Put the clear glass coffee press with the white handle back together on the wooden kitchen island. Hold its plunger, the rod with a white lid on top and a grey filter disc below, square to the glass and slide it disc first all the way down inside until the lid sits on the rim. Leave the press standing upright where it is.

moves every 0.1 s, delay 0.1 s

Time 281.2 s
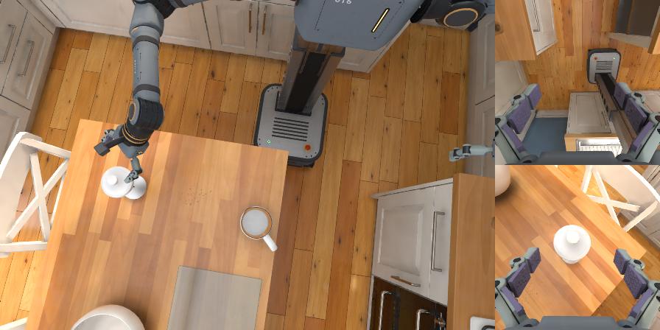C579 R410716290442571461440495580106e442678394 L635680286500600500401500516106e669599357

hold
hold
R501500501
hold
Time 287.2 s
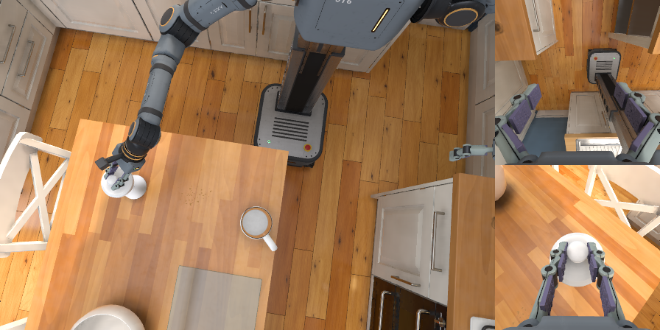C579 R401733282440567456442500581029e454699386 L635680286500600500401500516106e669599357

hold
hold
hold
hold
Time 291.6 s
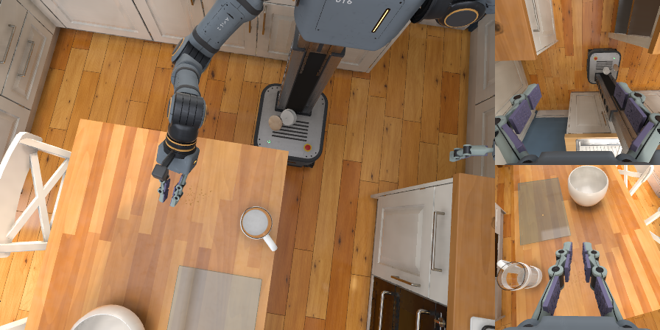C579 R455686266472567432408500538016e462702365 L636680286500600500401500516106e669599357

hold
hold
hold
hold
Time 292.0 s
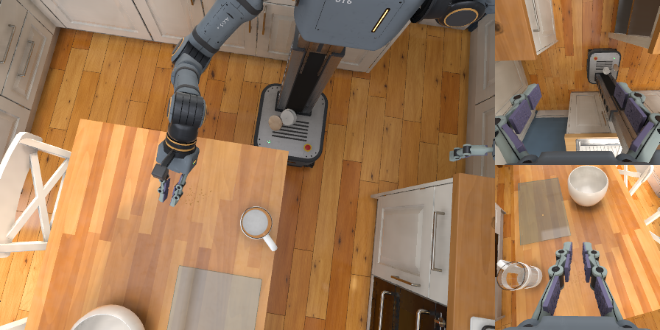C579 R455686266472567432408500538016e462702365 L636680286500600500401500516106e669599357

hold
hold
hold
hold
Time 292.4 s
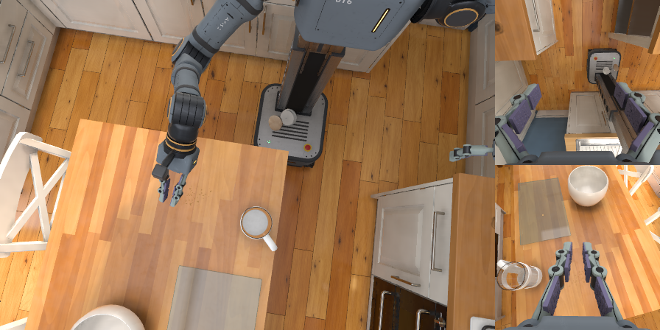C579 R455686266472567432408500538016e462702365 L636680286500600500401500516106e669599357

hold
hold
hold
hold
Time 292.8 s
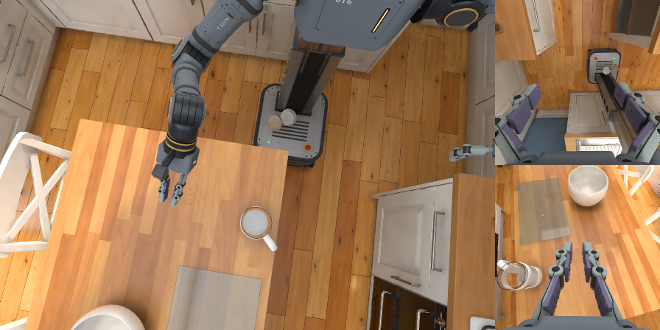C579 R455686266472567432408500538016e462702365 L636680286500600500401500516106e669599357

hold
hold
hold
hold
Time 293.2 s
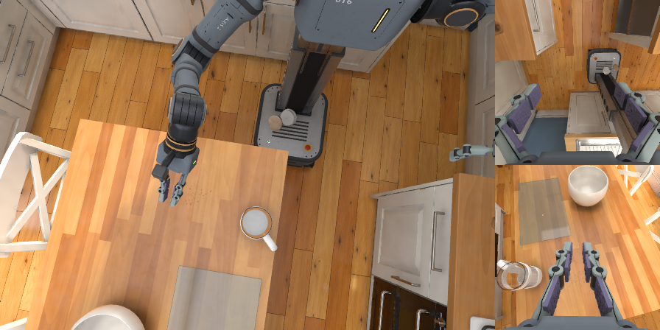C579 R455686266472567432408500538016e462702365 L636680286500600500401500516106e669599357

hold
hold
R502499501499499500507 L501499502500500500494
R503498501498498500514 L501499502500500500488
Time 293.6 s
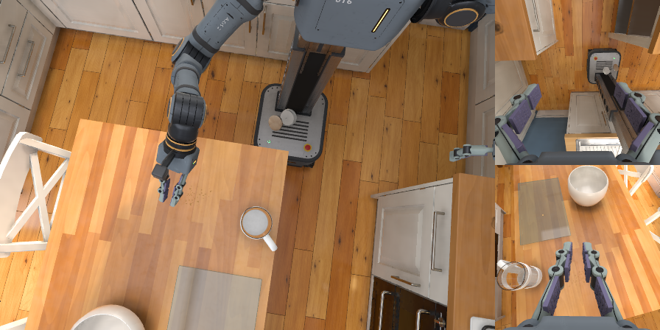C579 R455686266472567431408500538016e462702365 L636680286500600500401500516106e669599357

R506497501496496501500
R509497501494494501520 L500499502500500500482
R513496500492492501500
R516495499490490501507 L500499502500500500494
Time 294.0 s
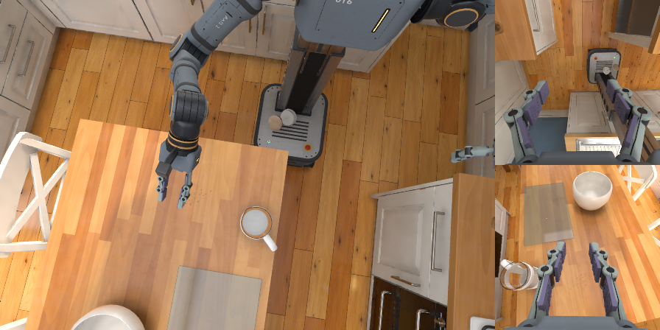C579 R458685266475563426405501533037e460701369 L636680286500600500401500516087e669599357

R519494498489489502500
R521494498488487502509 L501500501500500500493
R523494498487486502500
R524493498487486502509 L501500501499500500493
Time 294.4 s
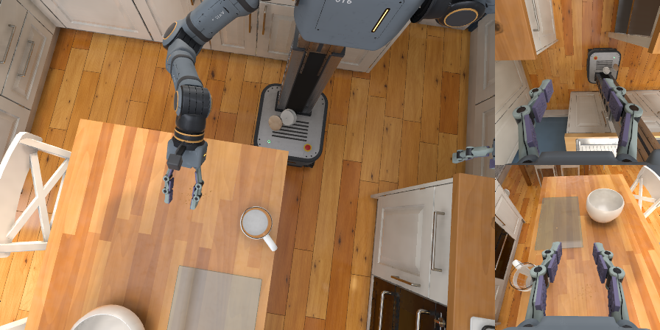C579 R464684264485551416402502519051e455699378 L636680286500600501401500516076e669599357

R524493498487486501500 L500499502
R523493498487486501500 L500499502500500500493
R521494499488487501500
R520494499488488501500 L500499501500500500493
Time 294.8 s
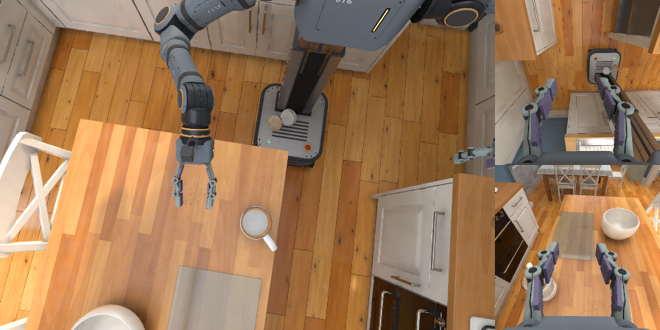C579 R471682263496540408400502505058e451696384 L636680286500600500401500516063e669599357

R517495499490490501500
R514496500491491501500 L501499501500500500493
R510497501493493501500 L501499502
R507498501495495501500
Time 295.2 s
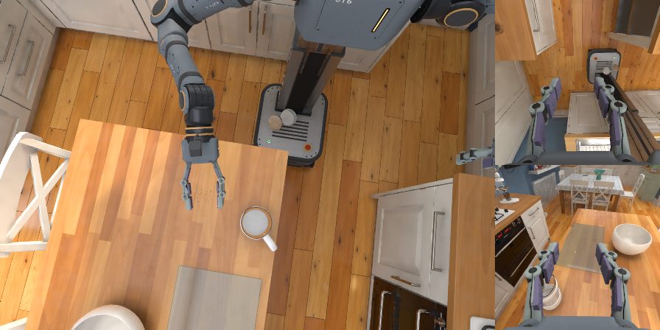C579 R477681263507528404400500492058e449693390 L636680286500600500401500516051e669599357

R504498501
hold
hold
hold
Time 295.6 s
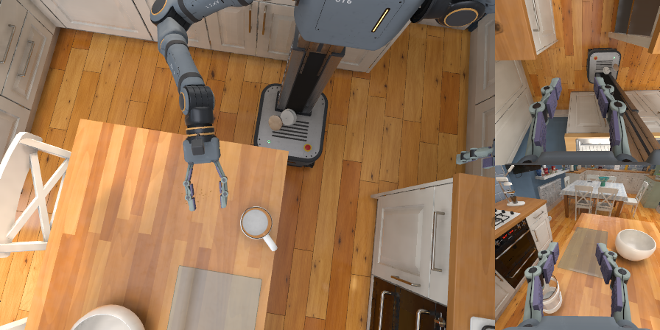C579 R478680262509526404400500490058e449693390 L636680286500600500401500516051e669599357

hold
hold
R500499503 L501499503
hold
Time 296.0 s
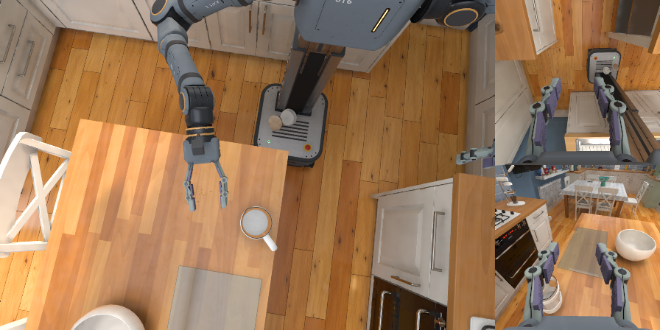C579 R478680262509526404400500490058e449693390 L636680286500600500401500516051e669599357

R500499503
hold
hold
hold
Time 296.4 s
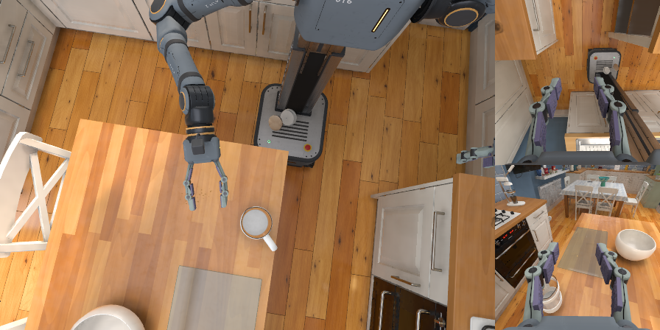C579 R478680263509526404400500490058e449692390 L636680287500600500401500516051e669599357

hold
L500501502500499501500
L500504503501498502500
L500508505503497503500
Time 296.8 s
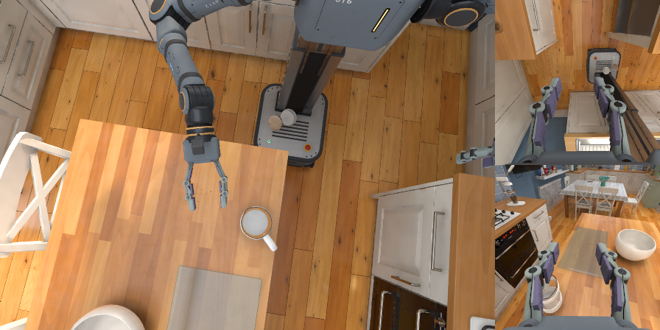C579 R478680263509526404400500490058e449692390 L635680287499600501401499515051e670600357

L500513506505495505500
L499518508506493507500
L498522510508491508500
L497527512509490509500
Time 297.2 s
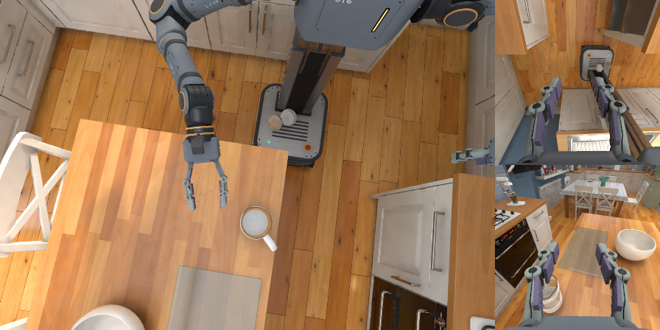C579 R478680263509526404400500490058e449692390 L635686289492599507401491507051e676607355

L496530514511488510500
L494534517513487511500
L492537520516485512500
L491539524518484513500
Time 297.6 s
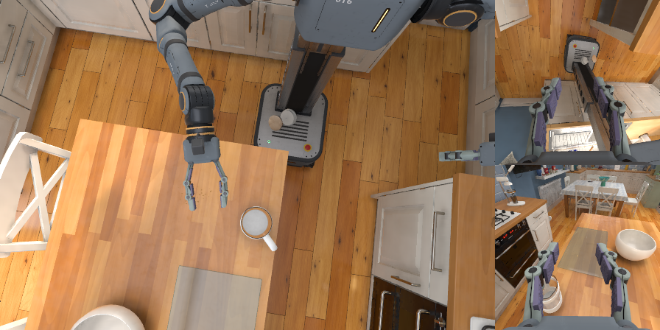C579 R478680263509526404400500490058e449692390 L633695293479596517402480493051e682618353

L489541527519483513500
L486542530521483513500
L483544534523482512500e511565507
L482544536525482512500e506566513
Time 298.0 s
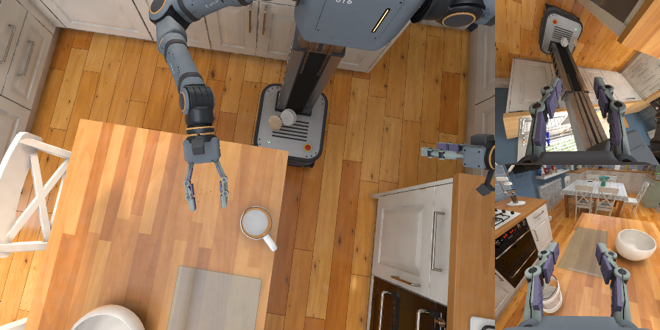C579 R479680263510526404400500490058e449692390 L629710301459585532410469468051e690641352

L479544538525481511500e503575518
L482550535524480510500e496577526
L487561531522478507500e489577533
L490570531521476505500
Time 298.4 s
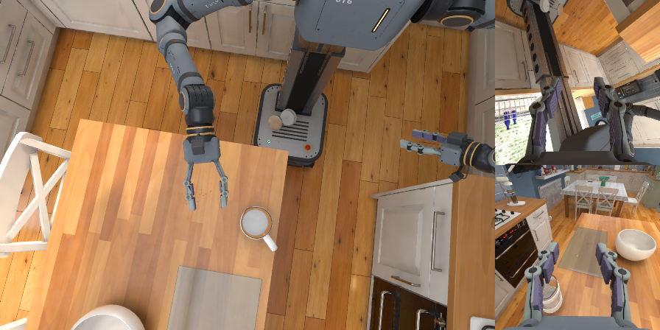C579 R478680263509526404400500490058e449692390 L622729313438565543428473437051e690671360

L490575535522475503500
L486575543523476502500
L481572551524477501500
L476568558525478500500
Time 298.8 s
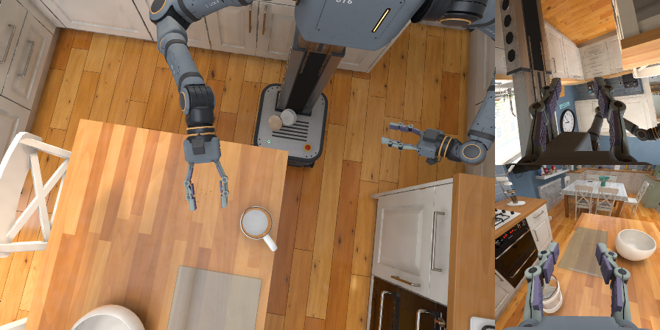C579 R479680263509526404400500490058e449692390 L619752324425552540447488416051e684689372

L472562563525480499500
R499499502 L469556566526482499500
L466548568525484499500
L464541568525485499500
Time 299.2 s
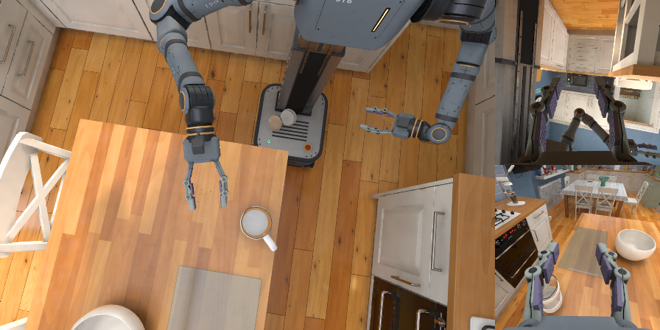C579 R478680263509526404400500490058e449692390 L609773345416540535469516406051e670704390

L462533566524487499500
L463525562522489500500
L464519556520491500500
L467513550517492500500
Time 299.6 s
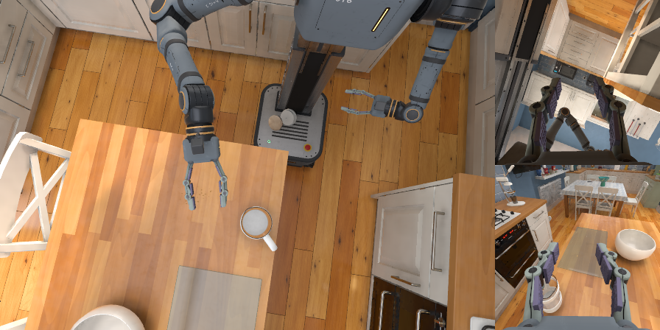C579 R478680263509526404400500490058e449693390 L594785370410530531484544412051e652710408

L470509542515493500500
L476506535512495500500
L481503526509497500500
L488501518506498500500
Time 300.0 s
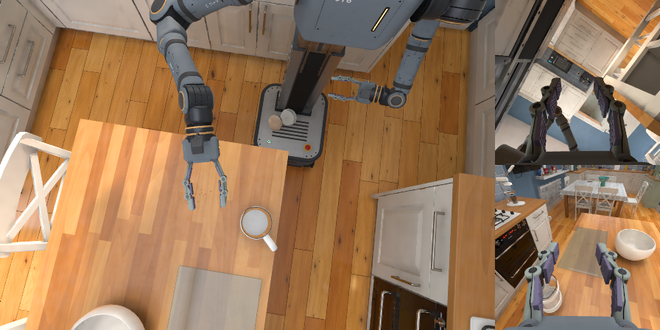C579 R478680263509526404400500490058e449693390 L586788382408525529490557418051e644710414

L494500510504499500500
hold
hold
hold
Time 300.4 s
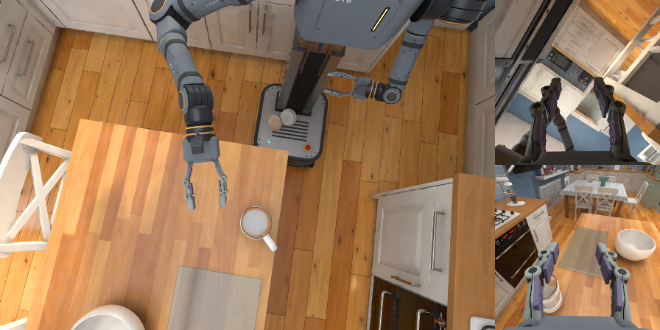C579 R478680263509526404400500490058e449693390 L583788385407524529491561421051e641709416

hold
hold
L501500500
hold
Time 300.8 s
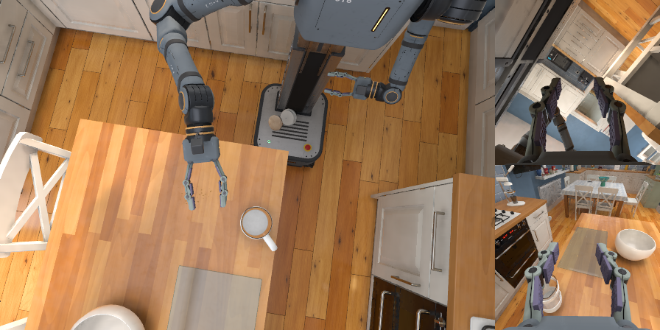C579 R478680263509526404400500490058e449693390 L583788385407524529491561421051e641709416

L501500500
hold
hold
L500500500
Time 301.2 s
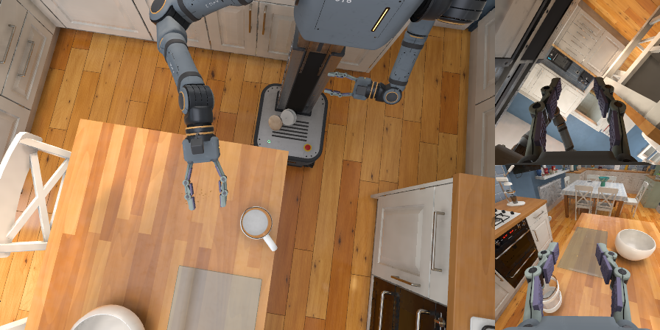C579 R478680263509526404400500490058e449693390 L583788385407524529491561421051e641709416

L500501500
R501498501 L500502500
Re497501498 L501504501e500504500
L501506501e501506501
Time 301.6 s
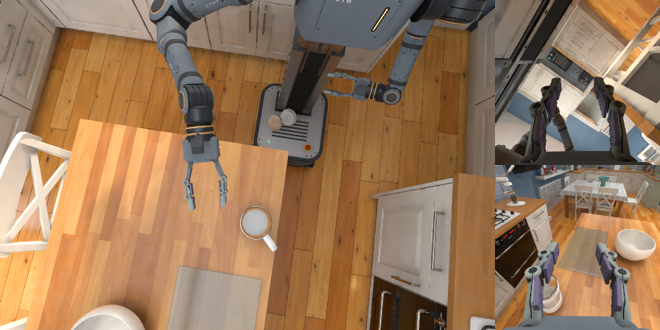C579 R478680263509526404400500490058e449693390 L583789385407524529491561421051e641710416

Re496503497 L501507501e501508501
Re496504497 L501508501e501509501
Re496505497 L501510501e500511500
Re496506496 L501512501e501513499
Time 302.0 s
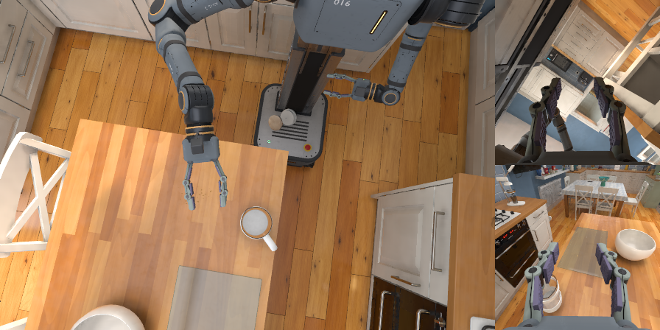C579 R478680263509526404400500490058e448694389 L583792385407524529491561421051e641712416

Re497507495 L501514500e499514499
Re496509494 L500515500e501517500
Re495512493 L500517500e500519502
Re496514492 L500518501e501519502
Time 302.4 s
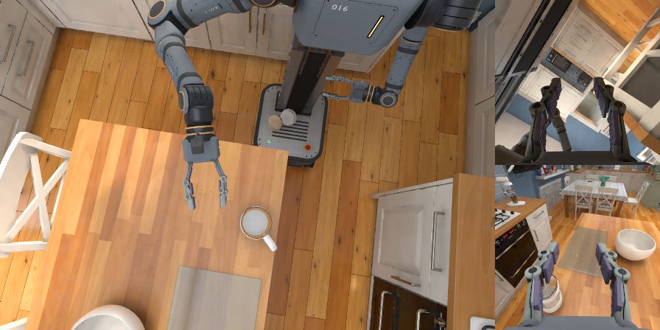C579 R478680263509526404400500490058e447696388 L583797385407524529491561421051e641717415

Re498515491 L501519501e501520501
R501498501e499518490 L501521501e500521500
Re499520488 L501522501e500522500
Re500522487 L501523501e500524500
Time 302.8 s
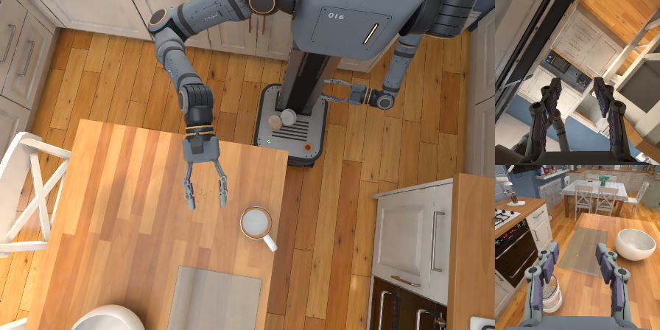C579 R478680263509526404400500490058e446701385 L583804385407524529491561421051e641724416

Re501525485 L501524500e500525500
Re503527483 L501525500e500526500
Re504528481 L501526500e500526500
Re505528480 L500527501e500527500
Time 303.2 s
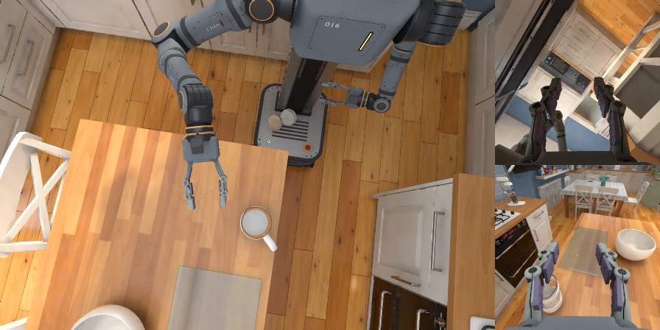C579 R478680263509526404400500490058e446711379 L583813385407524529491561421051e641734416

Re506529478 L500527501e499527499
Re507529477 L500528501e499527499
Re508528475 L501529501e499528498
Re509527474 L501529501e499528498
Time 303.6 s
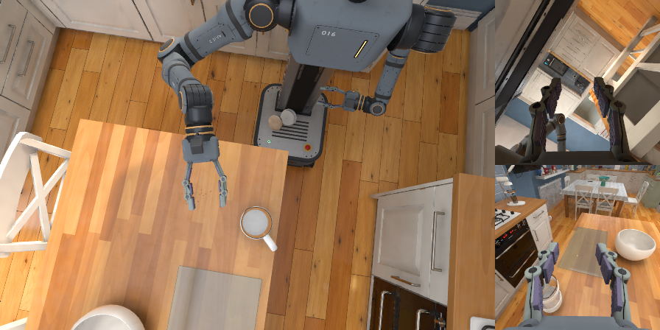C579 R478680263510526404400500490058e448718373 L583822385407524529491561421051e641741415

Re509526474 L501528500e500527499
Re510525473 L501527500e500527500
Re511524472 L500526501e500527500
Re511522472 L500526501e500527500
